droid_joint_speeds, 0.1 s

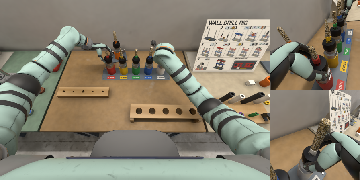R joints 40 19 -29 96 36 -126 154, 572 -173 927, 44 18 -88, 37 -93 0, 38, tips 11 11 104, 20 62 106, 6 63 106. L joints 55 41 -38 64 117 -76 5, 577 158 927, -31 -35 -88, -76 66 0, 39, tips 15 -12 105, 20 -63 106, 5 -63 105. Torso joints 285. Base. Head 0 56. Camera 106 0 1395, 48 0 -87, 0 -100 0

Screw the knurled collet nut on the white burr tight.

[-0.11, 0.17, 0.02, 0.15, -0.06, 0.47, -0.60, 0.52, 0.003, -0.020, 0.000, -0.010, 0.014, 0.000, 0.000, 0.023, 0.000, -0.20, 0.19, -0.03, 0.50, -0.40, 0.52, 0.50, 0.51, -0.001, 0.022, 0.000, 0.001, -0.021, 0.000, 0.000, 0.000, 0.000, 0.003, 0.000, 0.000, 0.00, 0.00, 0.00]
